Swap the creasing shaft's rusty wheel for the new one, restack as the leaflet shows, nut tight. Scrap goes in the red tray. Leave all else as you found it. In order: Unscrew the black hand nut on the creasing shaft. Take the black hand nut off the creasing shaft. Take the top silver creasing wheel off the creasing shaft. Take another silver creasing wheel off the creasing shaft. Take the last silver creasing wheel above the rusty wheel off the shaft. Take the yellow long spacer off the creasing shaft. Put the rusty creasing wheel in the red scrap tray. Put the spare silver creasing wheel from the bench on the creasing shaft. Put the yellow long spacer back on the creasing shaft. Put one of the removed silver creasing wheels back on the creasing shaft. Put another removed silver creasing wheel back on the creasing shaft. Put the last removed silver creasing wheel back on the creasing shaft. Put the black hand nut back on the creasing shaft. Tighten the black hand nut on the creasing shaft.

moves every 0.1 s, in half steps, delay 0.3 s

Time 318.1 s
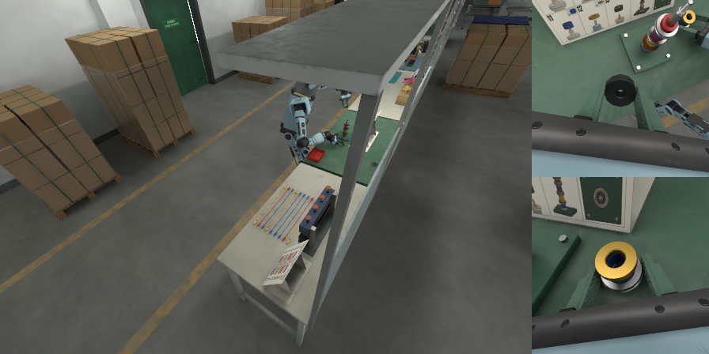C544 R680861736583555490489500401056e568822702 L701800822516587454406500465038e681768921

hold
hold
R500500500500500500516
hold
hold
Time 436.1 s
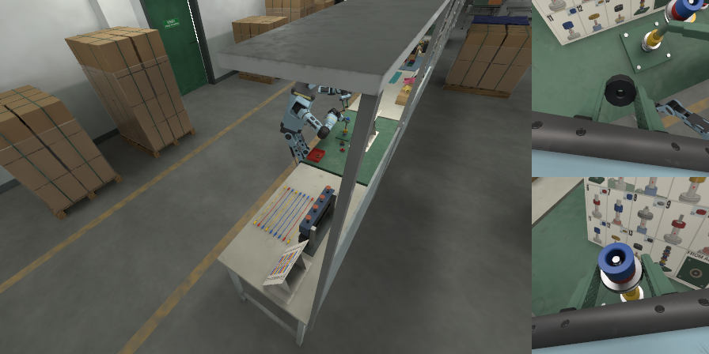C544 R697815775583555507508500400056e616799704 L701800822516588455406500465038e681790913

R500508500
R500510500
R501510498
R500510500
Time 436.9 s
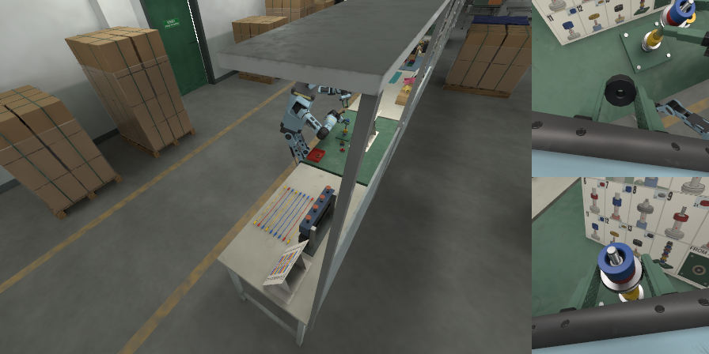C544 R697819775583555507509500400056e615801704 L701800822516588455406500465038e681790913

R500510500
R500508500
R500506500
hold
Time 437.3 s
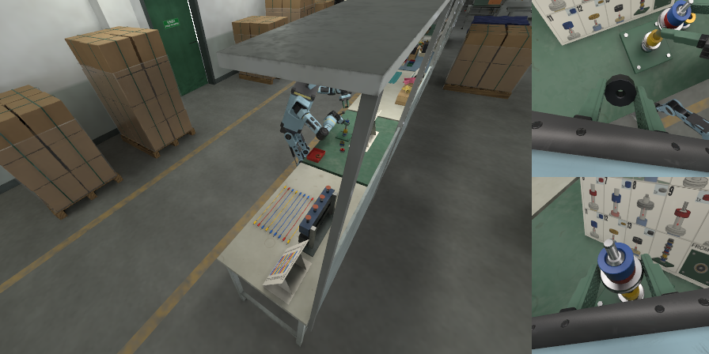C544 R697822775583555507509500400056e614802704 L701800822516588455406500465038e681790913

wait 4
R500502500
R500506500
R500512500
R500516500
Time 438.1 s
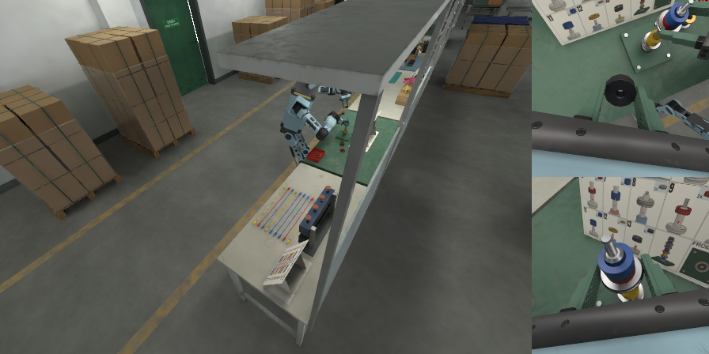C544 R697823775583555507509500400056e614802704 L701800822516588455406500465038e681790913

R500520500
R498522499
R497524501
R499522502
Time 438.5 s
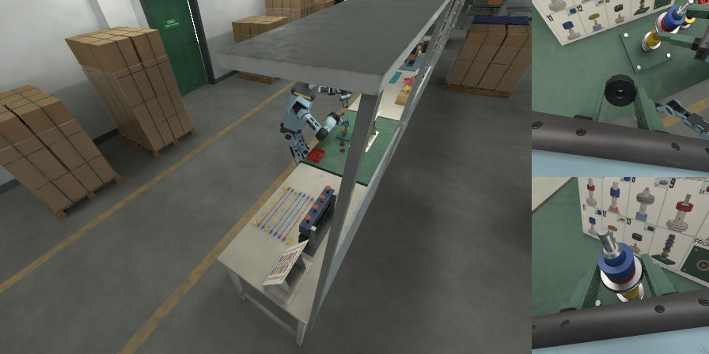C544 R697826775583555507509500400056e613804705 L701800822516588455406500465038e681790913

R499520502
R498520499
R498518499
R498514499
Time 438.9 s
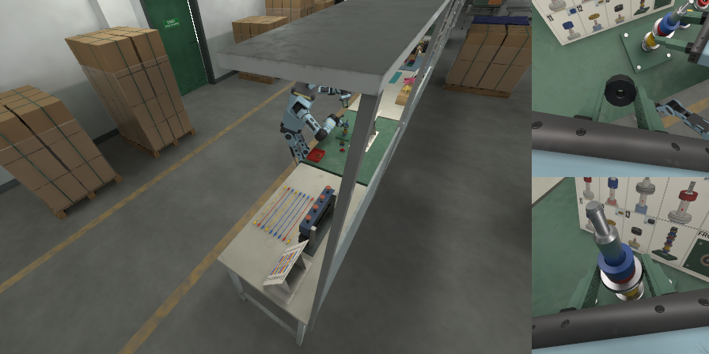C544 R697831775583555507508500400056e611806705 L701800822516588455406500465038e681790913

hold
hold
R500498500
hold
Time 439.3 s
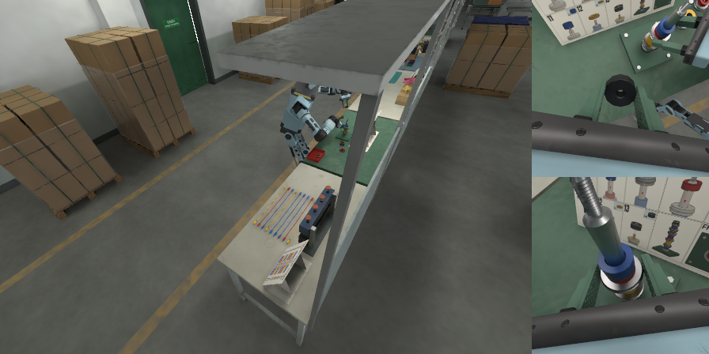C544 R696834775584555507509500400056e610808705 L701800822516588455406500465038e681790913

hold
R500500500
R500504500
R500506500
R499504502
R499504502
R497506501
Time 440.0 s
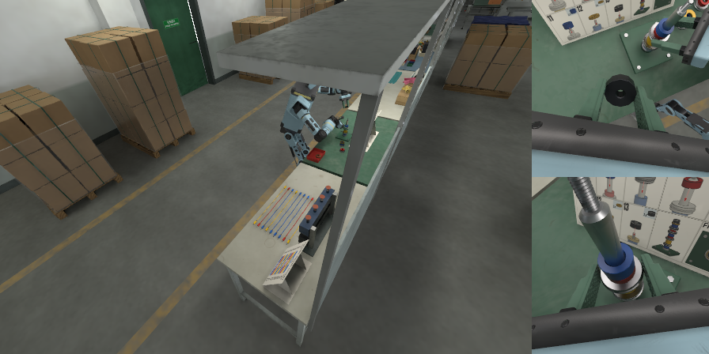C544 R697836775583555507509500400056e610808706 L701800822516588455406500465038e681790913

R498506499
R500504500
R500504500
R500506500
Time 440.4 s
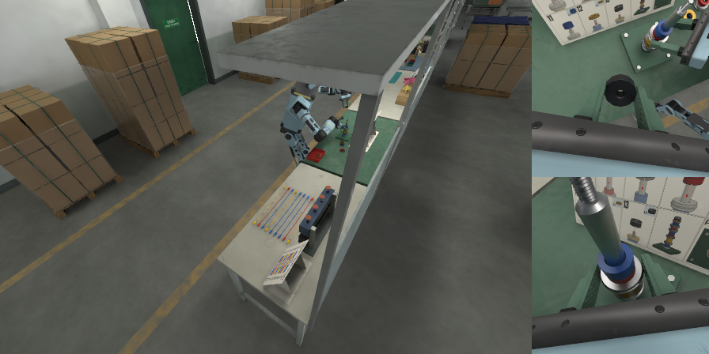C544 R697837775584555507508500400056e610809706 L701800822516588455406500465038e681790913

R500498500
hold
hold
hold
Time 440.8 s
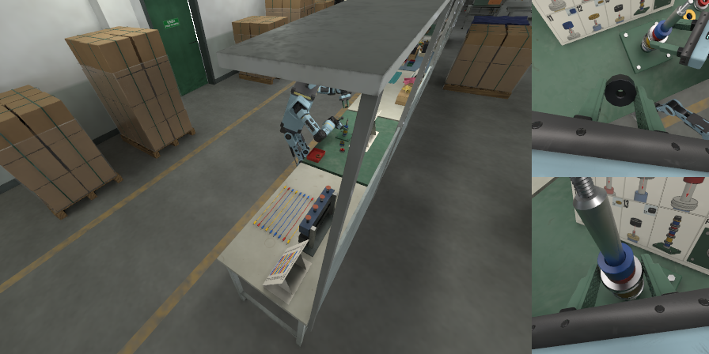C544 R697837775584554507509500400056e610809706 L701800822516588455406500465038e681790913

hold
hold
R500500500500500500515
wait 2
R498502499
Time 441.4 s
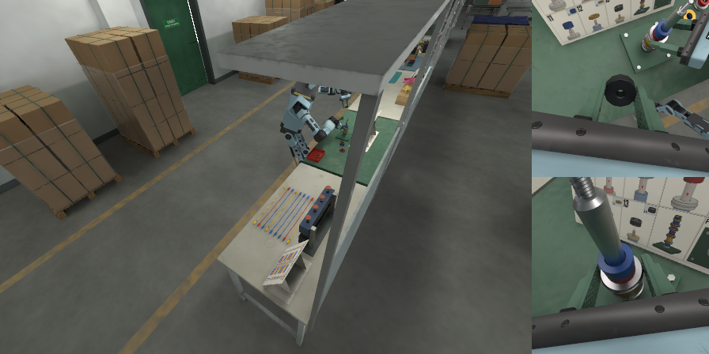C544 R697837775583555507509500400057e610809706 L701800822516588455406500465038e681790913

hold
hold
hold
hold
R496498501500500500504
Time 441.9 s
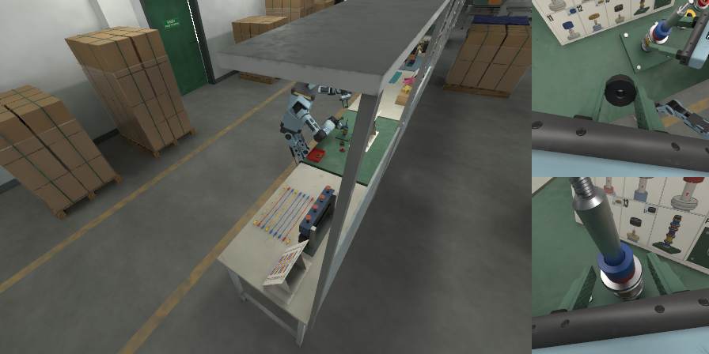C544 R697837775583555507509500400071e610809706 L701800822516588455406500465038e681790913

R490498499
R480496497
R472494496500500500504
R463494496
R460494494
R456496487
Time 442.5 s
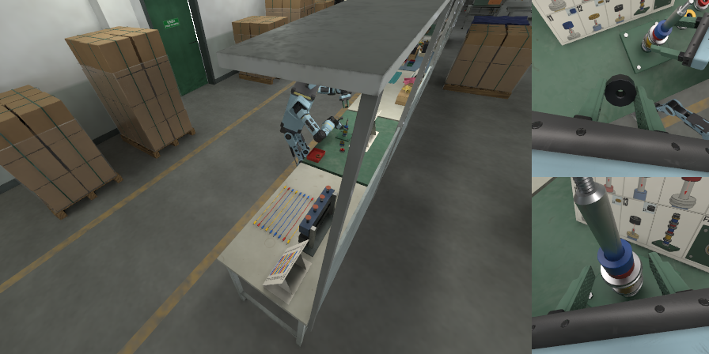C544 R693836775583555507509500400079e608809704 L701800822516588455406500465038e681790913

R457500476500502500500
R463500460500504500500
R469498443500506500500
R477502428500512500500
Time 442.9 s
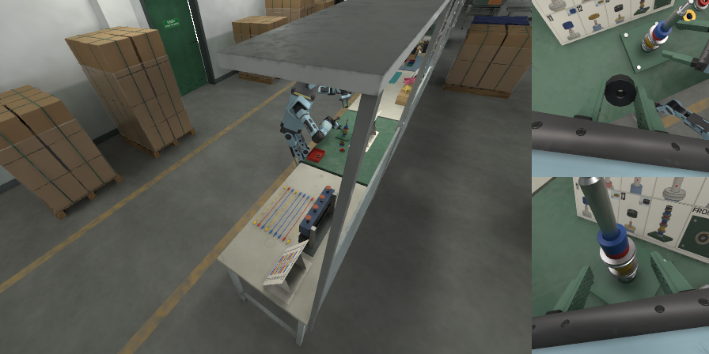C544 R684835773583555507508500400079e601808700 L701800822516588455406500465038e681790913

R482506419500516500500
R486508412500518500500
R485508410500518500500
R489510411500520500500
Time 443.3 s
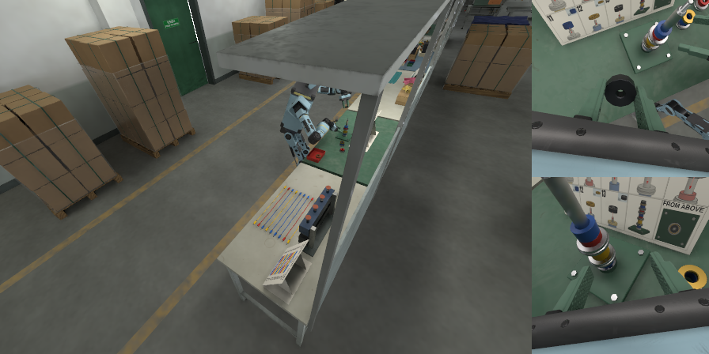C544 R678836759584555501502500400079e590804692 L701800822516588455406500465038e681790913

R491512412500522500500
R493516413500522500500
R495518413498520499503
R495524418498518499500
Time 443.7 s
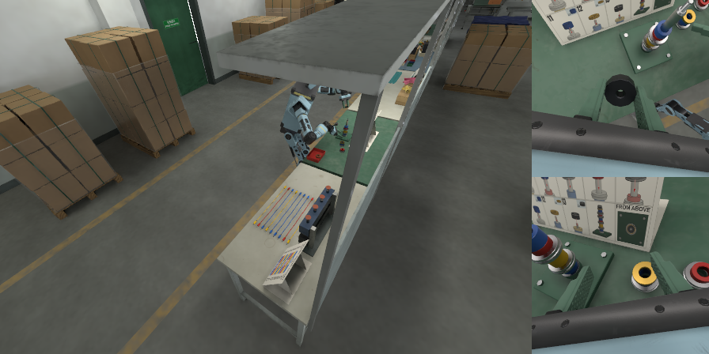C544 R676838740583555490487500401079e580799687 L701800822516588455406500465038e681790913

R493530423500514500496
R492532432500510500500
R495532443500508500500
R497536461
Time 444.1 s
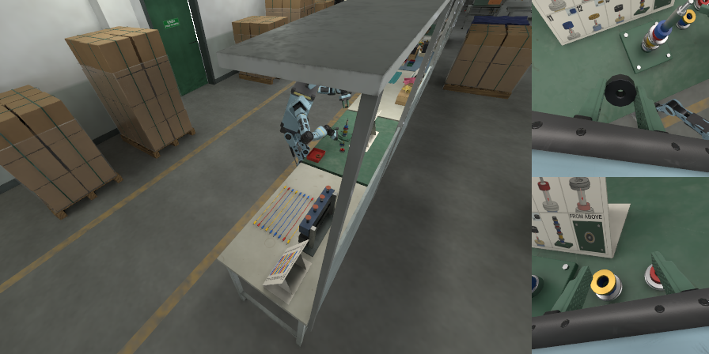C544 R675842722581554478474500404082e572796685 L701800822516588455406500465038e681790913

R499540478500502500497
R499542491
R503538497
R503534497
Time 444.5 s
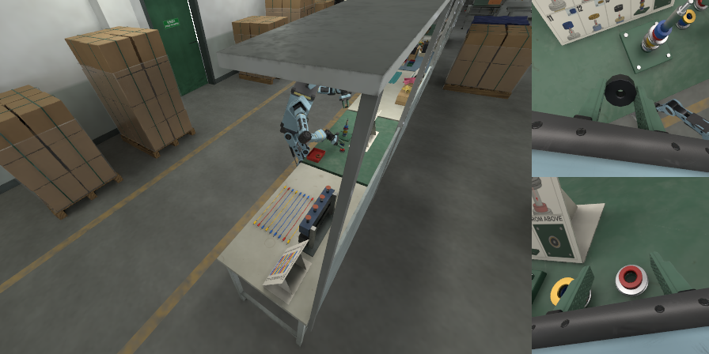C544 R674850711580554474469500405075e569796684 L701800822516588455406500465038e681790913

R504528499500500500497
R504522501500500500507
R503516499
hold
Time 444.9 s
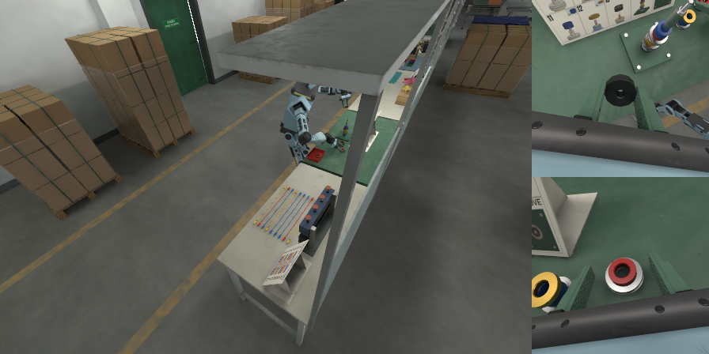C544 R674858711580554474469500405072e570799686 L701800822516588455406500465038e681790913

R500502500
hold
hold
R500500500500500500494
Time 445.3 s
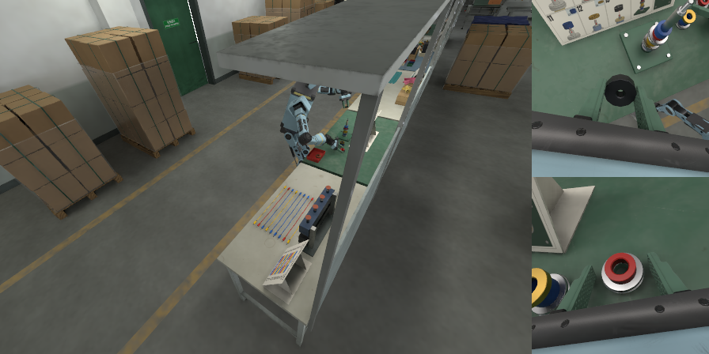C544 R675861711580554474469500405072e571801687 L701800822516588455406500465038e681790913

R499500497
hold
hold
hold
hold
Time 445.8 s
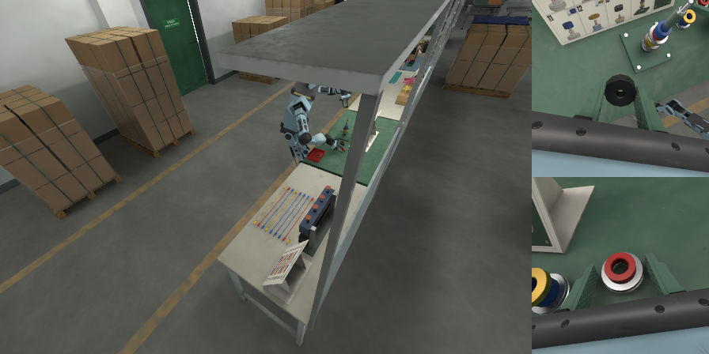C544 R675861710580554474469500405066e571801687 L701800822516588455406500465038e681790913

hold
R500500500500500500460
R500500500500500500460
R500500500500500500460
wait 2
R500500500500500500460
R500500500500500500490
R500500500500500500490
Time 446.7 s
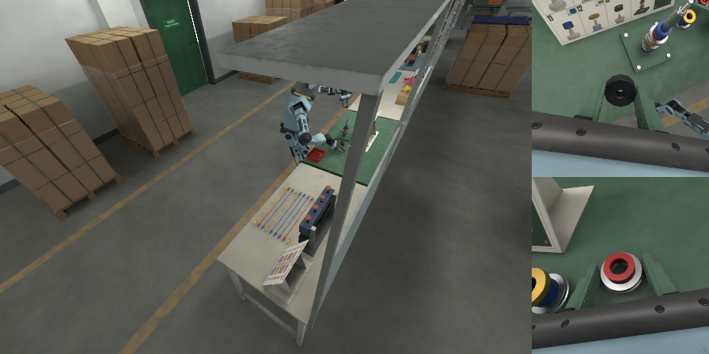C544 R675861710580554474469500405056e571801687 L701800822516588455406500465038e681790913

R500500500500500500490
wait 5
R499496502
R499492502
R500484500
R499478502
R501470504
R500464506500498500500e503480491
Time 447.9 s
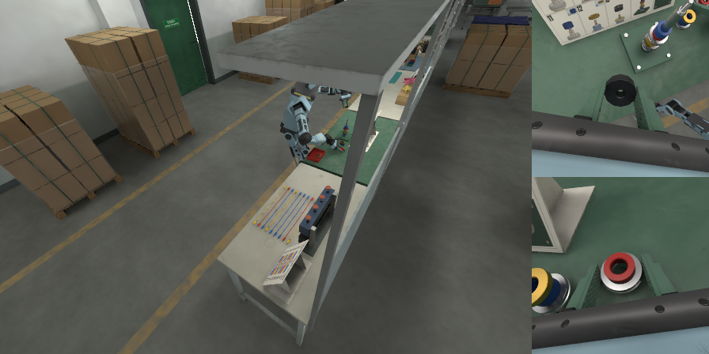C544 R674859710580555474469500405056e570800686 L701800822516588455406500465038e681790913

R502458513e505478491
R503456520500496500500
R506454530
R507456541500494500500
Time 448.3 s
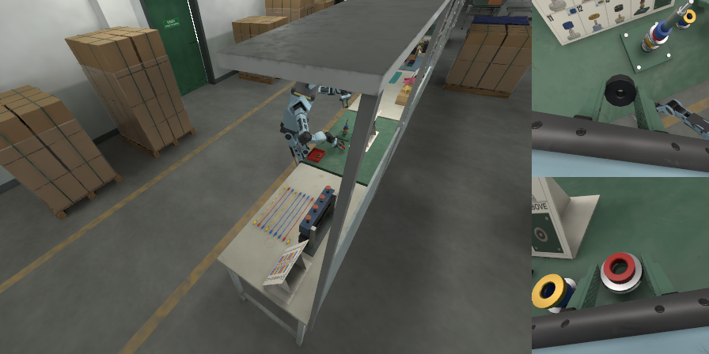C544 R675852712580555475470500405056e571796685 L701800822516588455406500465038e681790913

R510456550500492500500
R510456555500492500500
R512460557500492500500
R512464557501490498500
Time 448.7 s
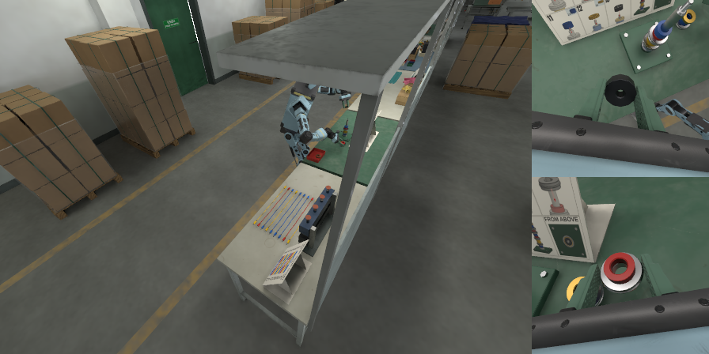C544 R676844719581555477473500404056e573795684 L701800822516588455406500465038e681790913

R511468559501490498500
R512466557498488499500
R512466557500488500500
R514464556500488500500
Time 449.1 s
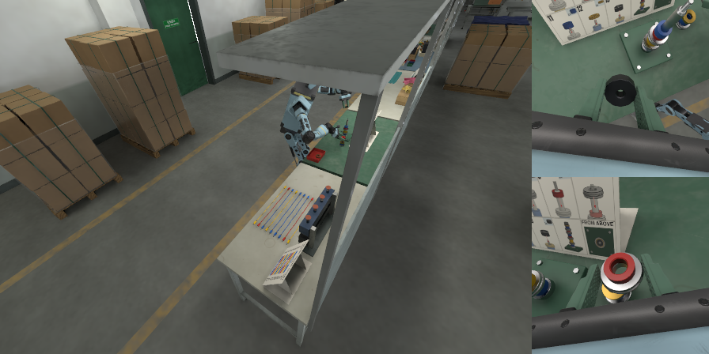C544 R678835733582555484481500402056e580797686 L701800822516588455406500465038e681790913

R516458552500488500500
R519452549501488498500
R517446542501488498500
R517442536500488500500
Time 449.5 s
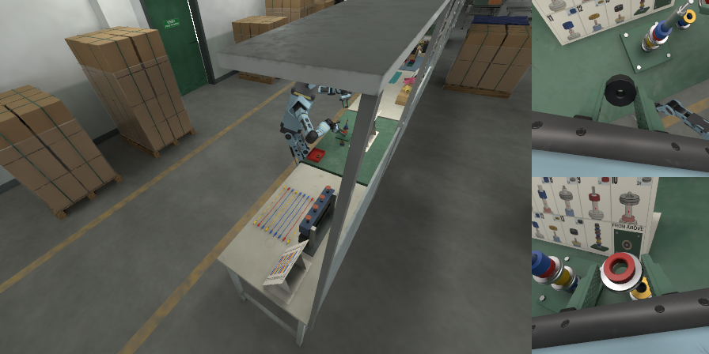C544 R681827744583555491489500401056e589798688 L701800822516588455406500465038e681790913

R517438531500490500500
R517440531500490500500
R518442532500490500500
R522446535500490500500
